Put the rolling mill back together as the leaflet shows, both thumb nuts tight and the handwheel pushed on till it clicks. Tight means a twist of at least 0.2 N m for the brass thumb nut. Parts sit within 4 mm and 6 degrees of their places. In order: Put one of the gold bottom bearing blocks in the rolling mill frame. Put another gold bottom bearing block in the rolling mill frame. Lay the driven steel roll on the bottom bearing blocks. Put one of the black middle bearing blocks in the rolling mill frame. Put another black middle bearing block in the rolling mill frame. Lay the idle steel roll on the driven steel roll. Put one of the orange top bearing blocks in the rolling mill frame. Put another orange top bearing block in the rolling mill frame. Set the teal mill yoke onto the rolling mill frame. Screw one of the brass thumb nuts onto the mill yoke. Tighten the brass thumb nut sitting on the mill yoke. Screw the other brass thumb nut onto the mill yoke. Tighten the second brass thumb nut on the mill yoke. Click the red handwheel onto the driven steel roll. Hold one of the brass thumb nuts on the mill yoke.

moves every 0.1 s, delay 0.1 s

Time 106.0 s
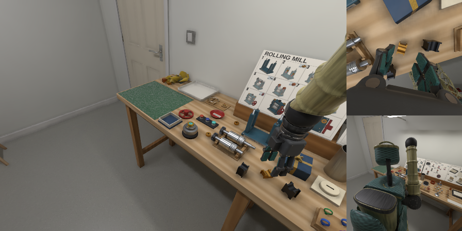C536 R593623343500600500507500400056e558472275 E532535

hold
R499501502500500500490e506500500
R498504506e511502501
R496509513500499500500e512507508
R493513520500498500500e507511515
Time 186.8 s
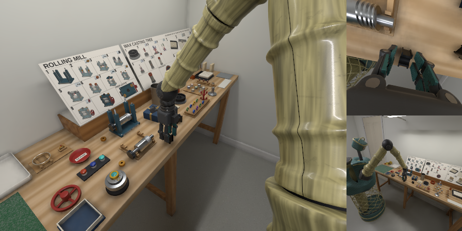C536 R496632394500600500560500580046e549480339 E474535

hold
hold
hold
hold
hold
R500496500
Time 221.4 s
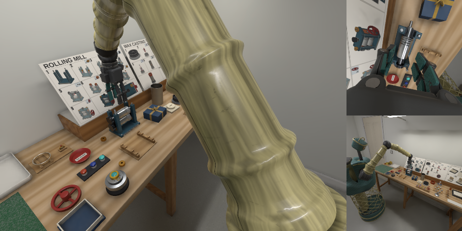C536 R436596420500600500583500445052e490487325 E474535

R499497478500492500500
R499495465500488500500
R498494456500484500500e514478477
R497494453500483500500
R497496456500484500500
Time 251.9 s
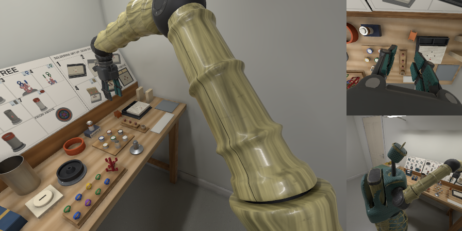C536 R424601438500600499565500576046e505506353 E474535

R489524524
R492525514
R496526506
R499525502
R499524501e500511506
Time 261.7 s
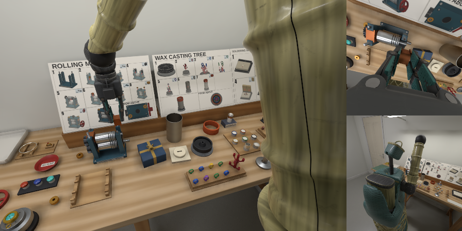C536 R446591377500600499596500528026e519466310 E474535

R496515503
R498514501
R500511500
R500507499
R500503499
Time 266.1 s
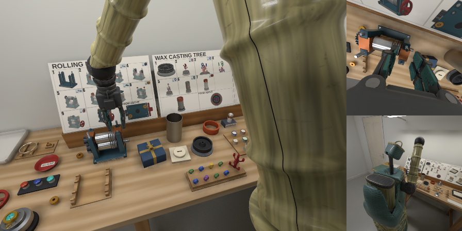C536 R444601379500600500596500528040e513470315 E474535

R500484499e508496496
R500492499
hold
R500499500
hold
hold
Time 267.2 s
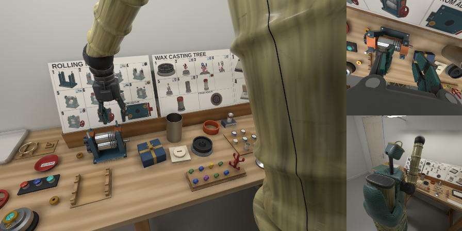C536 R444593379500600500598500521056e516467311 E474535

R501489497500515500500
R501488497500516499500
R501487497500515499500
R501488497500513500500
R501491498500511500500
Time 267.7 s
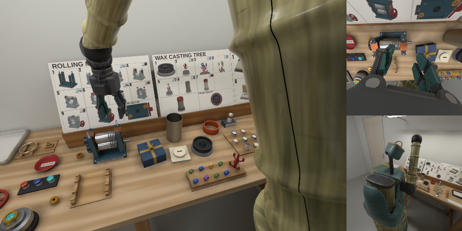C536 R445587378500600500600500493056e512464302 E474535

R501495499500508500500
R500498499500504500500
R500499500
hold
hold
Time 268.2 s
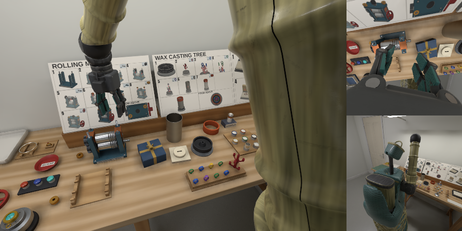C536 R445585377500600500599500484056e511464299 E474535

hold
B500500501
B500500504
B501500510
B502500517
B502500523
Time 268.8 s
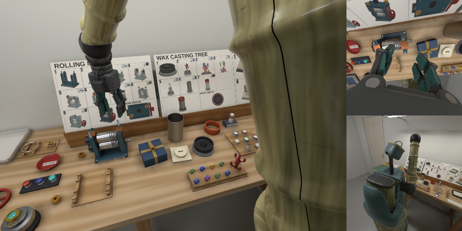C536 R445584377500600500599500484056e511464299 E474535

R498500499 B502500530
B503500536
B504500542
B505500549
B505500554
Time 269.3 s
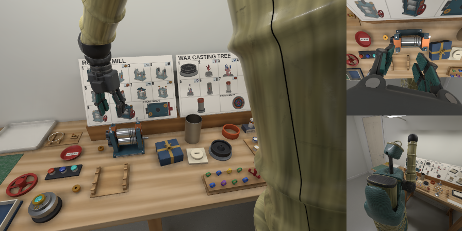C536 R445585377500600500599500484056e511464299 E474535

B505500559
R499499499 B506500564
B506500568
B506500572
B507501576
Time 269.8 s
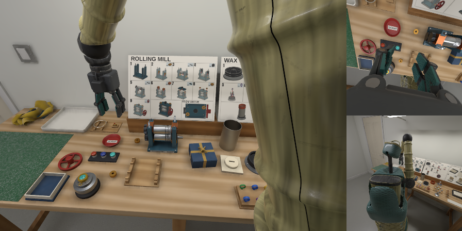C536 R445585377500600500599500484056e511464298 E474535

B507501578
B507501580
R500500499 B508501582
B508501582
B507501583
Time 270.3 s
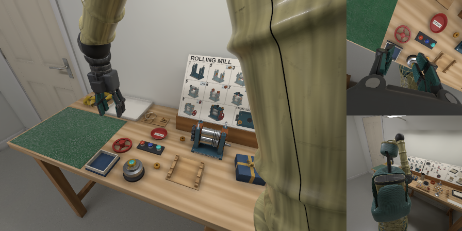C536 R445584377500600500599500484056e510464299 E474535

B507501582
B507501581
B507501581
B507501579
B507501576
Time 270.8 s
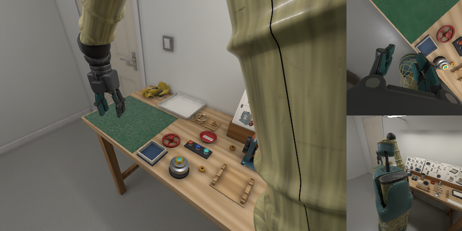C536 R445585377500600500599500484056e510464298 E474535

B507501574
B506501570
B506501567
B506501562
B505500557
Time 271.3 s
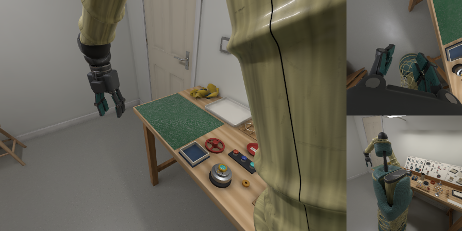C536 R445585377500600500599500484056e510464299 E474535

B504500552
R501499500 B504500547
B504500541
B503500534
R501500500 B502500528
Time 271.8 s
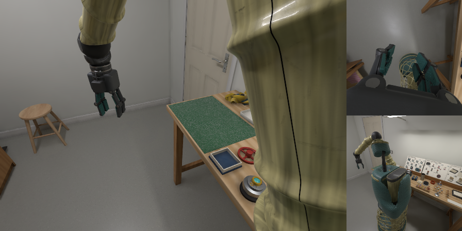C536 R445584377500600500599500484056e511464299 E474535

B502500522
B501500515
R501500500 B500500508
B503500502
B511500500
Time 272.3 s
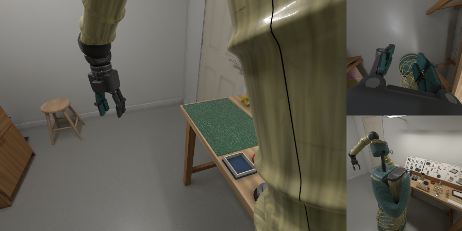C536 R445585377500600500599500484056e511464298 E474535

B521500499
B532500499
B543500498
B551500498
B557500499
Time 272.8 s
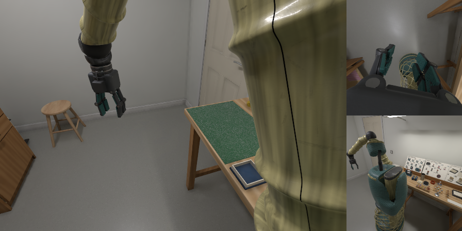C536 R445584377500600500599500484056e511463299 E474535

B562500500
B564500500
B564500500
R500500500 B563500500
B558500500
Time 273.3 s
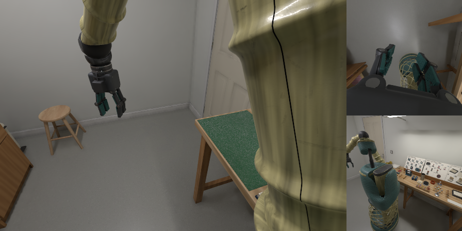C536 R445584377500600500599500484056e511463298 E474535

B551500500
B544500501
B534500501
B523500500
B511500500
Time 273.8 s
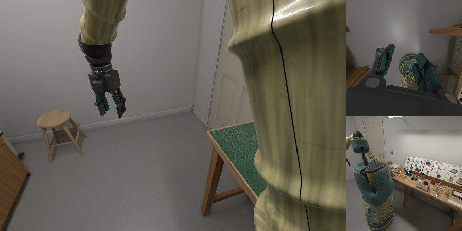C536 R445585377500600500599500484056e511463298 E474535

B504500498
B501500491
B501500482
B503500474
R502500500 B504500465
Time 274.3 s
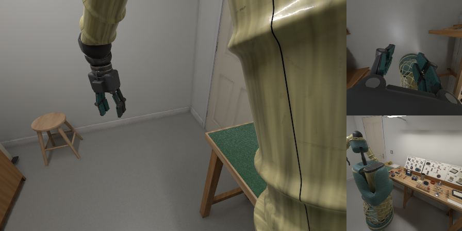C536 R445585377500600500599500484056e511464299 E474535

B504500457
R501499500 B505500450
R501499500500501500500 B507500442
B508500436
B508499431
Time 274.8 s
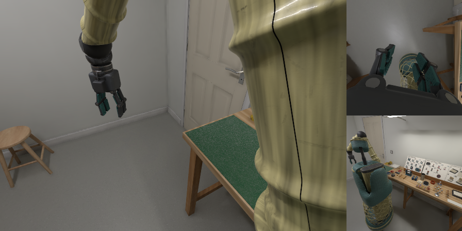C536 R446584377500600500599500483056e511463299 E474535

B509499427
R501499500 B510499425
B510499422
B510499419
B510499419
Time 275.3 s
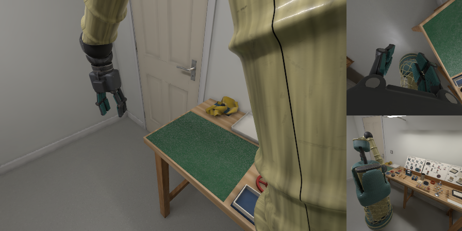C536 R446585377500600500599500483056e511463299 E474535

B510499420
B510499421
B509499424
B509499427
B509499432
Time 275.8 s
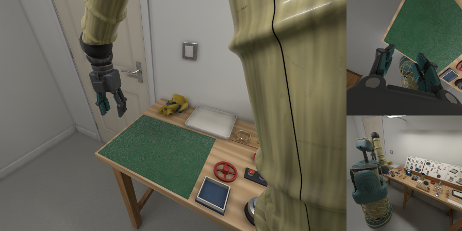C536 R446585377500600500599500483056e511463299 E474535

B508499437
B507499443
B506499448
R499500499 B505500456
B504500465
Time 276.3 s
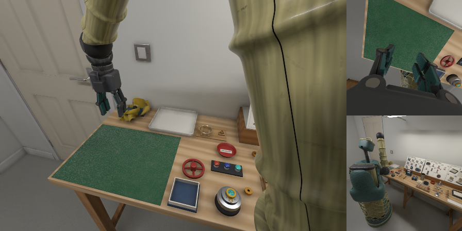C536 R446584377500600500599500483056e511463299 E474535

B503500472
R499499499 B503500480
B502500489
R498500500
R498500499
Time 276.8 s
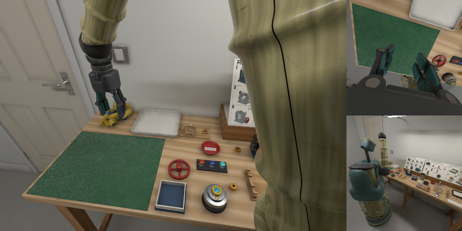C536 R445584377500600500599500483056e511463298 E474535

hold
hold
hold
R498502502
R496505505
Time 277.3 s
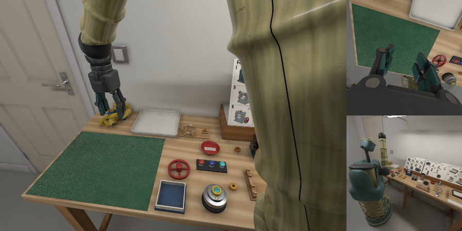C536 R445585377500600500599500483056e510464298 E474535

R491512514
R486519522500499500500
R481525527
R479528530
R478529531
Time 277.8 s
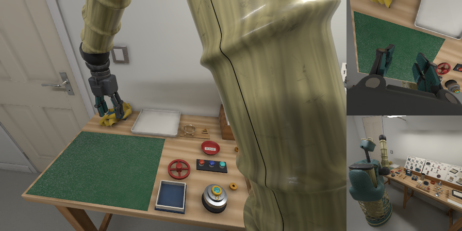C536 R438594388501600499599499484056e504470308 E474535

R478530532501499500500
R479529532
R480528532501499501500
R480528532
R479528532501499501500
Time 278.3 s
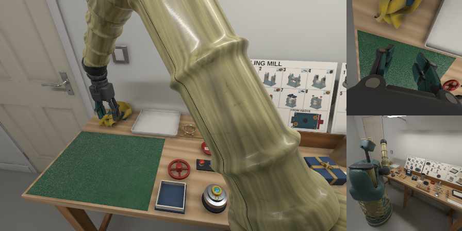C536 R426610406501600500599499485056e492487325 E474535

R479528532
R481527532501499500500
R486523530
R490520529
R496515526
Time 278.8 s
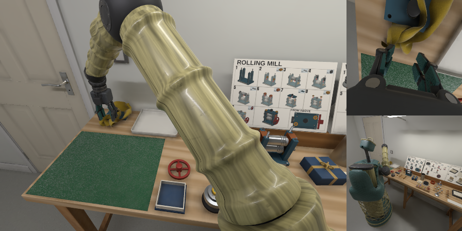C536 R417624423501600500599499487056e483507340 E474535

R500512524
R501508522
R502505519
R502503512
R501502506
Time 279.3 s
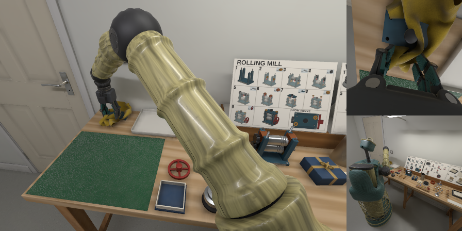C536 R417630435501600500599499487056e482519348 E474535

hold
hold
R500499500
hold
hold
hold
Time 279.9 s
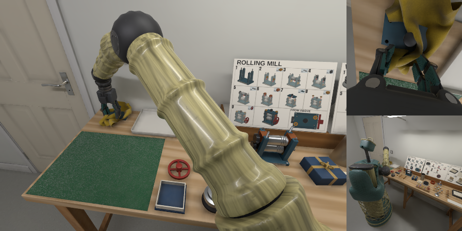C536 R417630436500600500599500487056e482520349 E474535

hold
R501500500
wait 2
R500499500
hold
R500500501
hold
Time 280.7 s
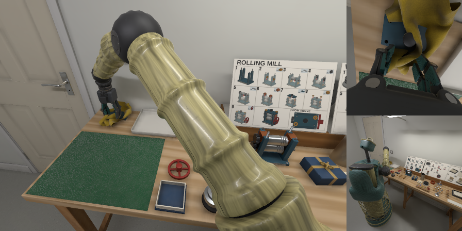C536 R417630436500600500599500487056e482520349 E474535

R500501504
R500503507
R501505510499499501500
R502505513
R502505514500500500500
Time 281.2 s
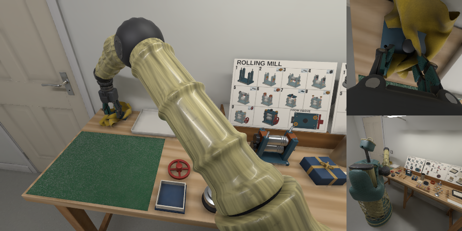C536 R418632440500600500599500487056e482523352 E474535

R501505513
R500505511
R501504510
R501502508
R500502504
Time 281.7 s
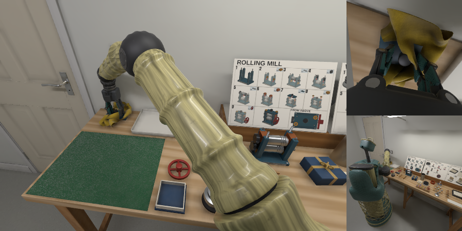C536 R418634447500600500599500487056e482530356 E474535

R499500502
hold
hold
hold
R500500499
R499500498500500500460
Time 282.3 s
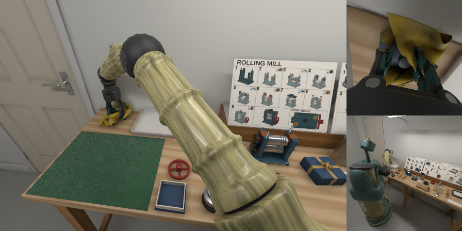C536 R418635448500600500599500487056e482532357 E474535

R499499498500500500460
R500499499500500500461
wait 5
R500498500
R500495499
R500489498
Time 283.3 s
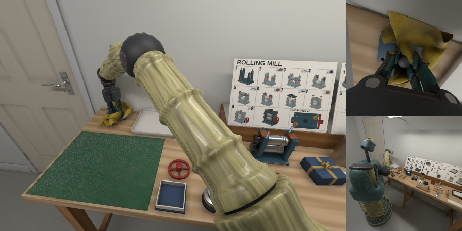C536 R418634447500600500599500487028e482531356 E474535

R499481497
R498475494
R498471490e505481493
R497471483
R497472477
